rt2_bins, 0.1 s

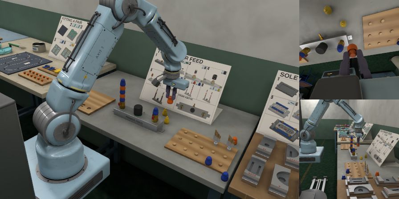R 530 -140 173, 1 0 -100, -1 -100 0, 17. Base. Camera -342 -562 662, 76 45 -47, 54 -84 7

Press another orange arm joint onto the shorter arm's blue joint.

0 123 138 128 128 128 128 227 128 128 128
